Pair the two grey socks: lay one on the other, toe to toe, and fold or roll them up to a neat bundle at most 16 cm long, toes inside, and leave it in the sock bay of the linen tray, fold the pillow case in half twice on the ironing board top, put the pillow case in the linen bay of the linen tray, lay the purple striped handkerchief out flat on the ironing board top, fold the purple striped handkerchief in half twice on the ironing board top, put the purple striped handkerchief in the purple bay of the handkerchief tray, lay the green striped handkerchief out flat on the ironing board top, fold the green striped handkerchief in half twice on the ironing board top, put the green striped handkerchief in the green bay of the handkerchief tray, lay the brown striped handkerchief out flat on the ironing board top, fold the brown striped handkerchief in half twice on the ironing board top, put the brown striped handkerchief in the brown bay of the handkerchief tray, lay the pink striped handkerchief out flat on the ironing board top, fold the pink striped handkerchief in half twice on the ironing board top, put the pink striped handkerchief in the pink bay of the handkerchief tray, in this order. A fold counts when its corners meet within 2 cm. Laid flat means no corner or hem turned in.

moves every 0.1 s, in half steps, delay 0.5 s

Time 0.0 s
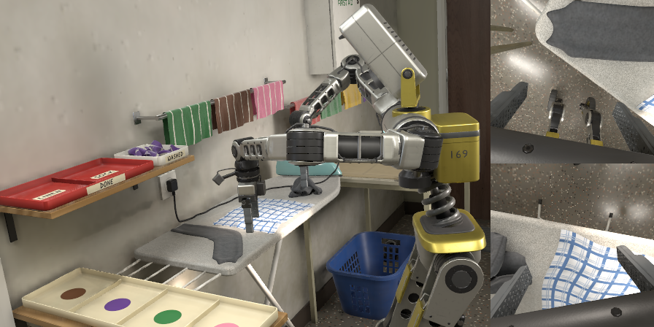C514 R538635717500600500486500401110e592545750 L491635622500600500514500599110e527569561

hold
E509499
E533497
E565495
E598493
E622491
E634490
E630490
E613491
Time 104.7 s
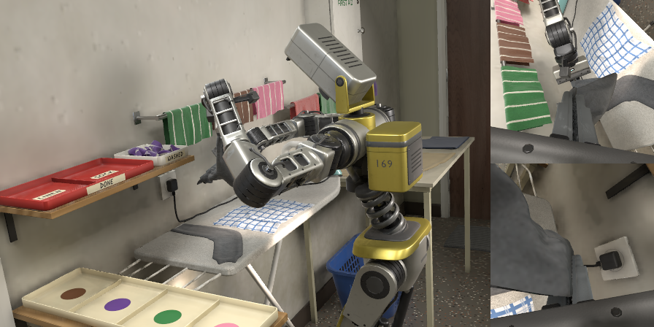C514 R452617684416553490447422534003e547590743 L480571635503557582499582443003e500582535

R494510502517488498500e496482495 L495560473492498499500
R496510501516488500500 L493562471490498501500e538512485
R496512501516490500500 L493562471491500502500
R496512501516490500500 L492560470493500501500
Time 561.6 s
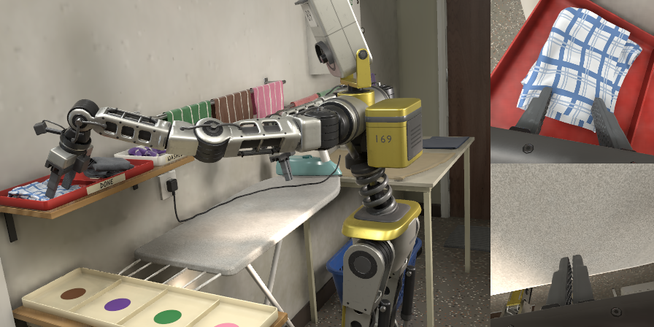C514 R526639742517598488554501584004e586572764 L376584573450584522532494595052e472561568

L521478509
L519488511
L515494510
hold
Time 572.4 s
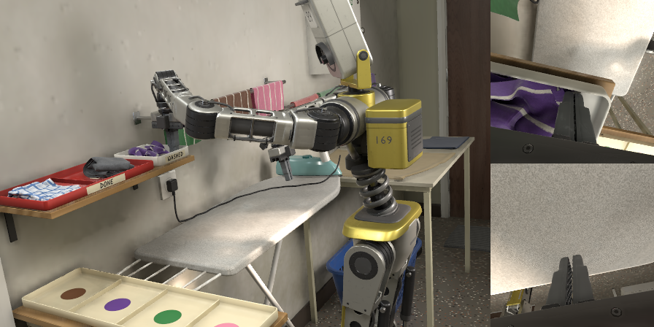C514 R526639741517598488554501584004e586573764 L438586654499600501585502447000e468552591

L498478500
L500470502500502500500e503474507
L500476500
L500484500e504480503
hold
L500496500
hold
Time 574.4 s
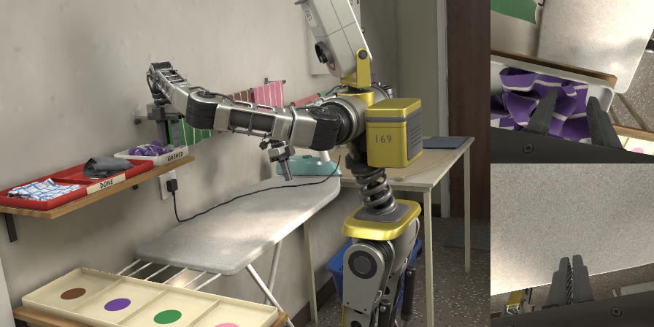C514 R526639742517598488554501584004e586572764 L435580656498600501584502447038e469547595

L502512500500500498500
L502510500
L502510500
L500512500
L498512500
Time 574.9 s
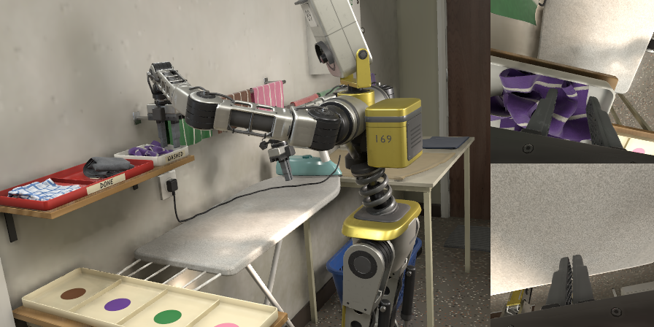C514 R526639742517598488554501584004e586572764 L436581656498600501584502447038e468548594

L498512500
L500510500
L500508500
L500506500
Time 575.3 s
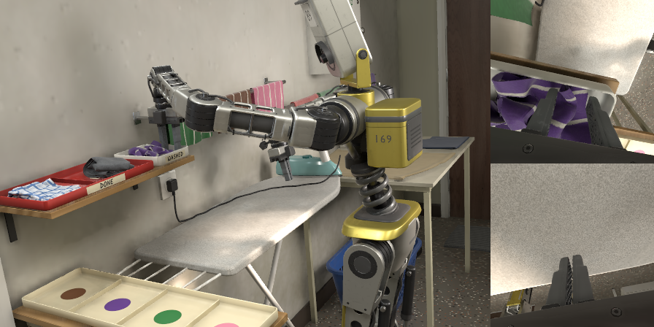C514 R526639742517598488554501584004e586572764 L436583656499600501584501446038e468549594

L500504500
L500504500
hold
L500500500
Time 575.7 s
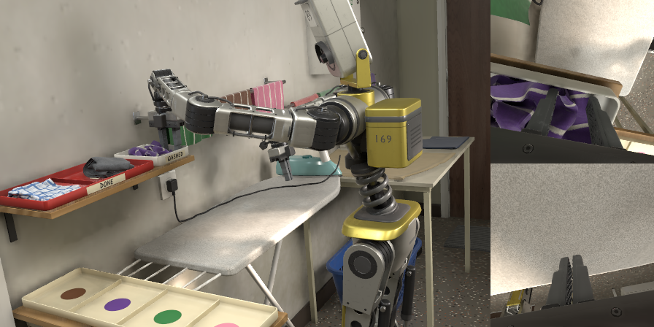C514 R526639742517598488554501584004e586572764 L436586656499600501584501446038e468550593

L500498500
hold
hold
hold
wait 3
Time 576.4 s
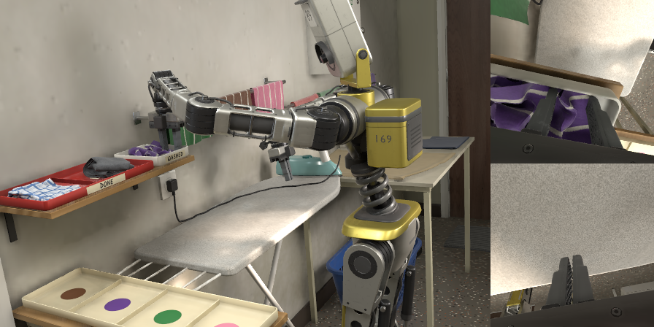C514 R526639742517598488554501584004e586572764 L436586656499600501584501447038e468550593

L500502500500500500490
L500504500500500500490
L500504500
L500506500
L500506500500500500493
hold
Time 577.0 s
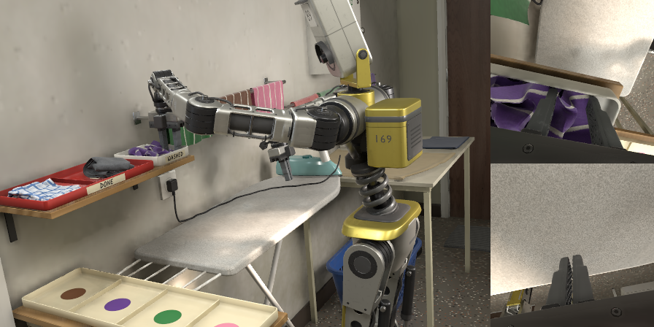C514 R526639742517598488554501584004e586572764 L436586656499600501584501446028e468550593

hold
hold
L498506500500500500492
hold
L498504500500500500494
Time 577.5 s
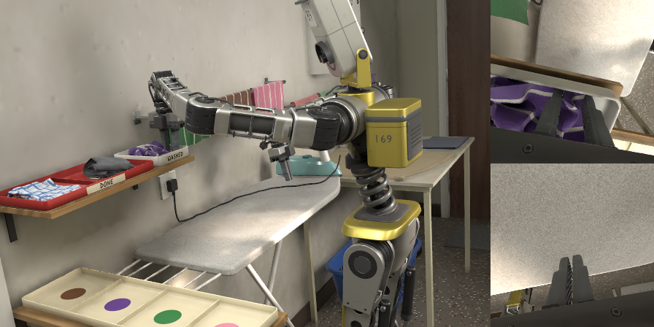C514 R526639742517598488554501584004e586572764 L436586656499600501584501446021e468550593

hold
L498506500500500500495
hold
hold
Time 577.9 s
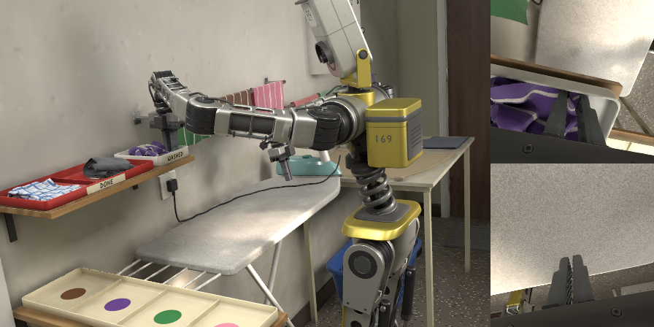C514 R526639742517598488554501584004e586572764 L436586656499600501584501446014e468550593

hold
hold
hold
L498496498
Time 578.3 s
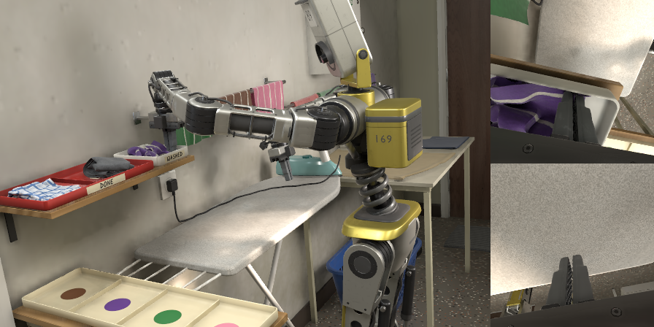C514 R526639742517598488554501584004e586572764 L436586656499600501584502446002e468550593

L498484498
L500470498501502504500
L501460496503502509500
L503458494504500511500
L507460493506500511500
L509470495507500509500
L509480497505500507500
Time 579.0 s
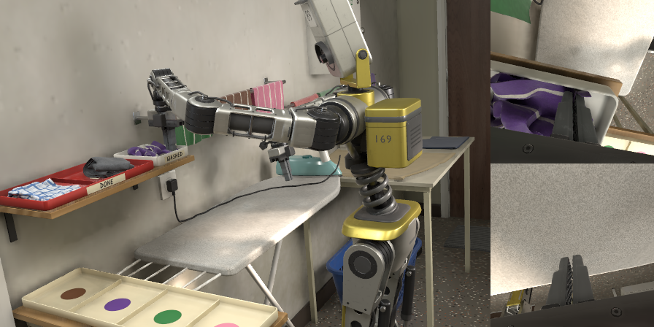C514 R526639742517598488554501584004e586572764 L436583656498600501584503446002e468549593

L504490499
hold
hold
hold
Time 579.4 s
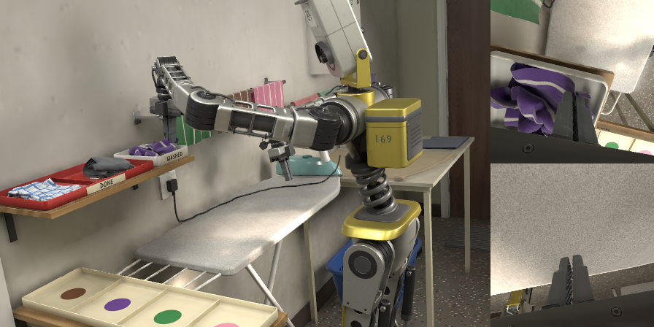C514 R526639742517598488554501584004e586572764 L437574654490599506584512446002e469546589

hold
hold
hold
hold
hold
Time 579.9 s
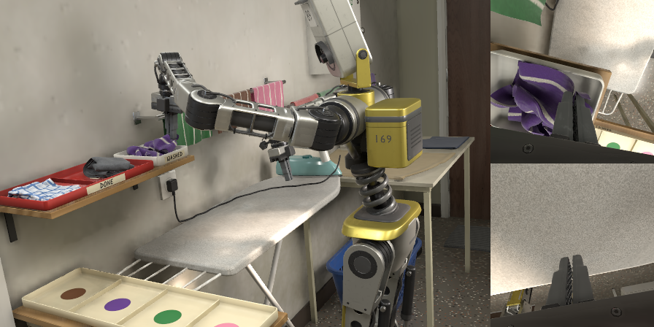C514 R526639742517598488554501584004e586572764 L437573654488599507583513446002e469546589

L499490496505500507500
L498478490510500516500
L498466484515500522500
L501458482518500527500
L504454484520498527500e516494446
L506452485520500529500
L510452487518500529500
L514452488518500529500
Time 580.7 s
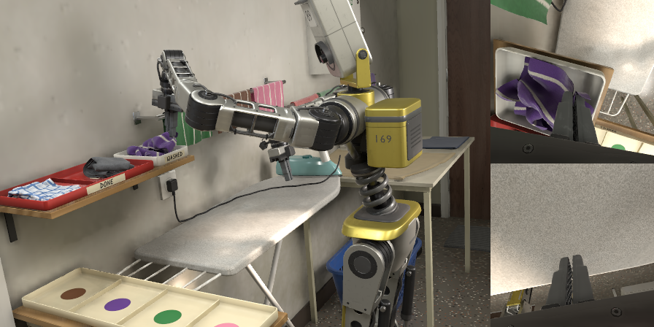C514 R526639742517598488554501584004e586572764 L437569652478597513581526448002e470546583

L520448489520500529500
L526444490520500529500
L536440487518500529500
L544440486518500529500
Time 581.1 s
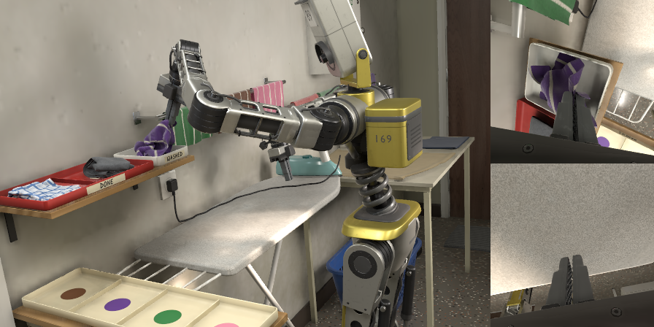C514 R526639742517598488554501584004e586572764 L439558649457586527573550454002e474545572

L548444487518500529500
L550452489518500527500
L553470498515506520500e518498474
L557488509510514516500
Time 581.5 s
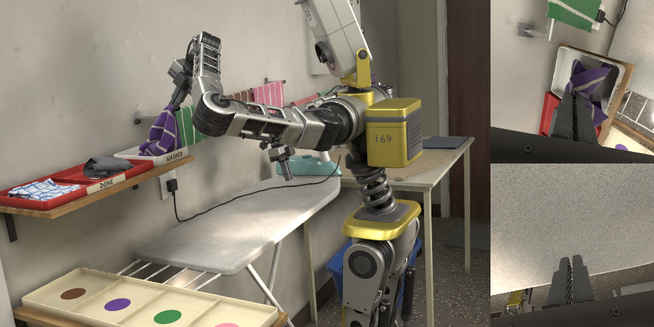C514 R526639742517598488554501584004e586572764 L445546646439570538559572463002e478545564

L565502524505520509500
L571510539502522502500
L571516553500522500500
L568520563500522498500
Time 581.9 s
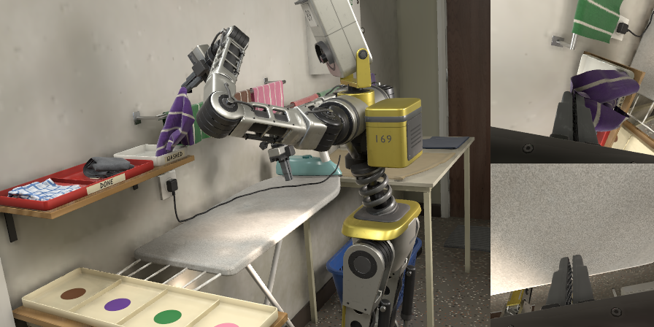C514 R526639742517598488554501584004e586572764 L456536644428551547543586472002e481545558

L558528569497522495500
L550534574495522495500e482476556
L542542571493520495500
L535548564491518495500
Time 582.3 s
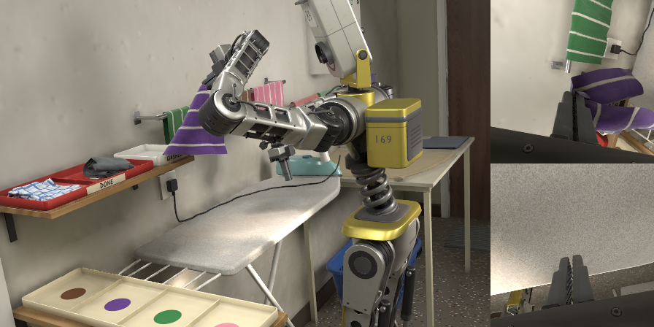C514 R526639742517598488554501584004e586572764 L471537652434546559534589469002e481543560

L529554561491518495500
L525558560491518493500
L520562558493516493500
L514560553493514495500e485512544
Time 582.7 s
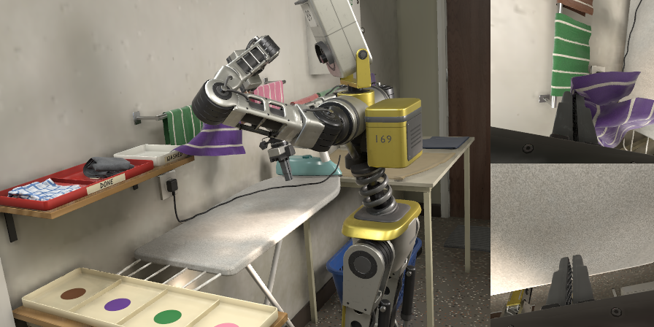C514 R526639742517598489554501584004e586572764 L483545668446551567532586460002e477538572

L508550540494512497500
L502534527496508497500
L500518512
hold
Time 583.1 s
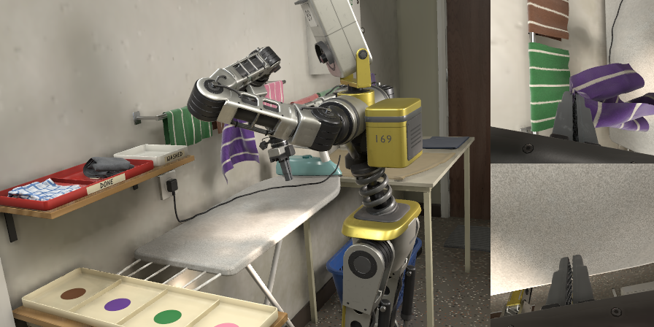C514 R526639742517598489554501584004e586572764 L488558681458558569530581450002e472540584

hold
L500500498
hold
hold
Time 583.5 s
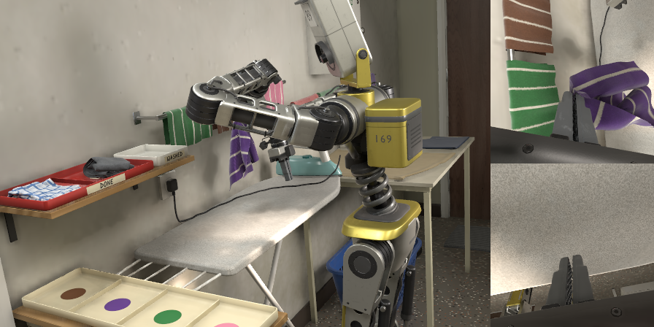C514 R526639742517598488554501584004e586572764 L489566687463561570529579446002e470542589

hold
hold
hold
hold
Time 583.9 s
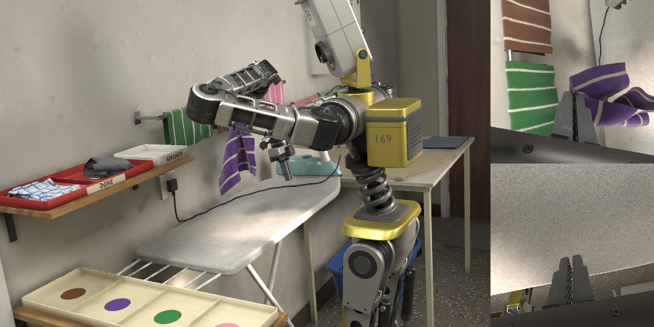C514 R526639742517598488554501584004e586572764 L489566687463561570529579446002e470542589

hold
hold
hold
hold
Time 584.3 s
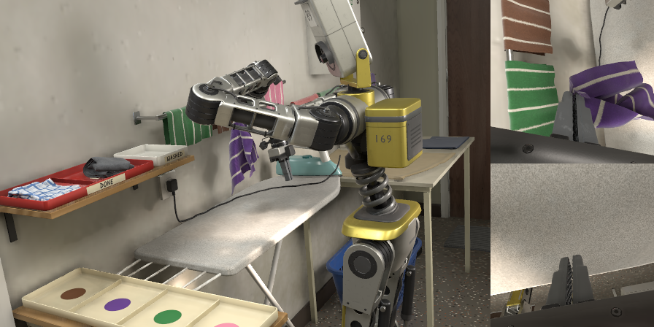C514 R526639742517598488554501584004e586572764 L489566687463561570529579446002e470542589

hold
hold
hold
E499501
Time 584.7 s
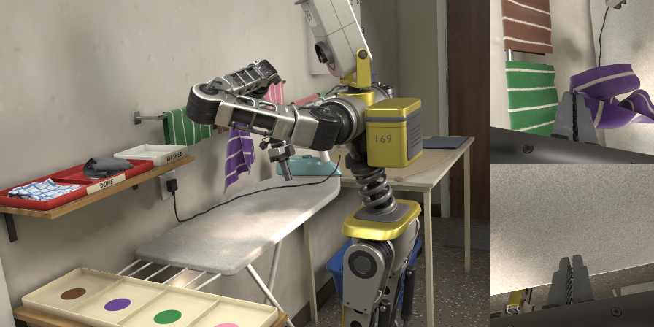C514 R526639742517598488554501584004e586572764 L489566687463561570529579446002e470542589

E484507
E456518
E423531
E397541
